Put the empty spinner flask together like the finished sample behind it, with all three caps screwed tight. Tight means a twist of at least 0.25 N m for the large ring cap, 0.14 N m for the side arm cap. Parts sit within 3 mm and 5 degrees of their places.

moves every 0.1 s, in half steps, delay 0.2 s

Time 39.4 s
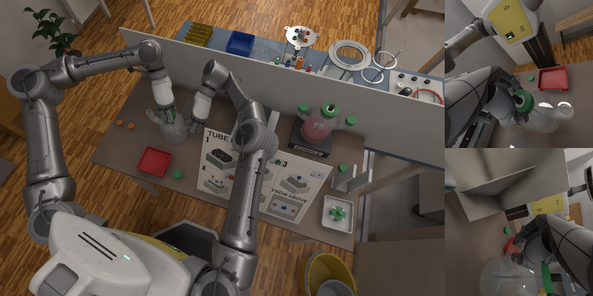C566 R463702365444582488500485401016t516534633i526566635m507566635r489547560e519645318 L443687370501600500479500598050t513483634i526417635m507417635r489453560e366629355

Rt499515495 L501500497502546503500t501468492e547500510
Rt499515495 L501500497502546503500t501469492i498516497e546502509
Rt499515496i497490497 L501500497502546503500t501469492m500513496e543508508
Rt499515495i497488496m499490495 L501500497499548503500t501469492e540510510
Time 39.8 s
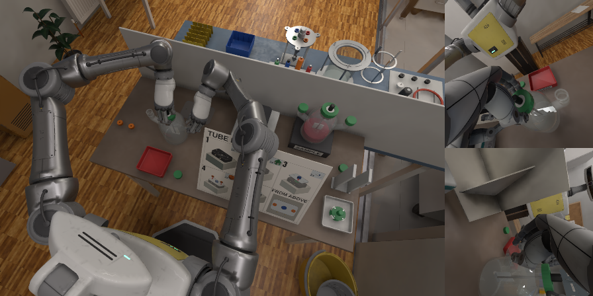C566 R463702365444582488500485401016t516535633i527566635m507567635r489547560e519645318 L442687370502600500513500599050t513483634i525417635m507417635r489453560e374629357

R503498496t499514496i497487496 L498498497500484500500t501468493e494502501
Rt499514496 L498498497t501468492m501511497
Rt499515495m500491496 Lt501468492
R500498496t499518494i499491497m500493497 Lt501468492
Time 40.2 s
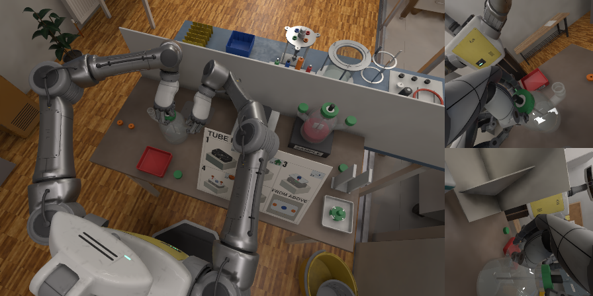C566 R463702365444582488500485401016t516534634i525565635m507566634r489547560e520644318 L443688370502600500517500598049t513483634i526417635m507418635r489453560e374629357

Rt499518494 Lt501468492
Rt500509498i499495499m500496499 Lt500484498i499508499m500506499
R502498495500502500500t500499500i499500500m500499500 Lt500501500i500501500m500501500
Ri499500500m500500499 Li499500500m500500499
